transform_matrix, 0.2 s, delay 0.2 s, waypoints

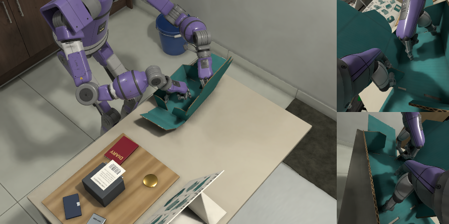R 493 -15 813, 2 1 -100, 64 77 2, 71, tips 14 -14 122, 15 101 125, 6 44 75, -10 40 66. L 563 96 846, 17 2 -99, -59 80 -8, 0, tips 14 -37 105, 19 -52 108, 7 -46 60, -10 -43 56. Base. Camera 1220 -1008 2246, -39 49 -78, 80 60 -3
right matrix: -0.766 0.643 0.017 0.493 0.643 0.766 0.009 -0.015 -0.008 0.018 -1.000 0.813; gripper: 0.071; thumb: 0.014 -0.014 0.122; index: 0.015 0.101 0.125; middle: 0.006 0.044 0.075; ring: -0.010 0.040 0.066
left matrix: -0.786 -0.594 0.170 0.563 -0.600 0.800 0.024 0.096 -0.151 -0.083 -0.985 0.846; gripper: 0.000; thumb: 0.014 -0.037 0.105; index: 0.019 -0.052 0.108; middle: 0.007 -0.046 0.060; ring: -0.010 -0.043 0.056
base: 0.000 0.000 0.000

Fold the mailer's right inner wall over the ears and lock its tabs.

right matrix: -0.757 0.653 0.005 0.494 0.653 0.757 -0.002 -0.018 -0.005 0.001 -1.000 0.794; gripper: 0.055; thumb: 0.020 -0.006 0.124; index: 0.015 0.089 0.128
left matrix: -0.792 -0.594 0.143 0.554 -0.598 0.801 0.019 0.098 -0.126 -0.070 -0.990 0.822; thumb: 0.020 -0.053 0.096; index: 0.023 -0.037 0.097; middle: 0.006 -0.044 0.064
